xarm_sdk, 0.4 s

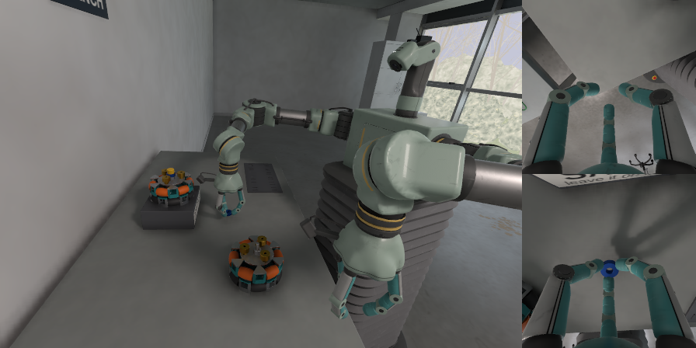R 532 -182 38, 0 0 -100, -80 -60 0, 22, tips 0 -18 146, 17 10 146, -17 9 146. L 483 332 170, 0 0 -100, -26 -96 0, 34, tips 0 25 146, 21 -12 146, -22 -13 146. Base. Camera 756 522 513, -40 -82 -41, -91 41 7
right.set_servo_cartesian([531.7, -182.0, 38.5, 180.0, -0.2, -53.3])
right.set_gripper_position(130)
right.move_thumb(0.0, -17.7, 146.1)
right.move_index(17.0, 9.7, 146.0)
right.move_middle(-17.0, 9.1, 146.1)
left.set_servo_cartesian([482.8, 331.8, 170.2, 179.9, -0.1, -15.4])
left.set_gripper_position(202)
left.move_thumb(0.0, 25.1, 146.3)
left.move_index(21.2, -12.4, 146.2)
left.move_middle(-21.7, -12.5, 146.4)
base.move(0.0, 0.0, 0.0)

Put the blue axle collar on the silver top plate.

right.set_servo_cartesian([531.4, -56.8, 92.3, 179.8, -0.2, -49.8])
right.set_gripper_position(42)
right.move_thumb(0.0, -8.0, 141.8)
right.move_index(4.1, 2.5, 139.0)
right.move_middle(-3.9, 2.1, 139.9)
left.set_servo_cartesian([482.9, 332.8, 169.7, 179.8, -0.1, -15.4])
left.set_gripper_position(203)
left.move_thumb(0.0, 25.1, 146.2)
left.move_index(21.2, -12.2, 146.0)
left.move_middle(-21.7, -12.6, 146.3)
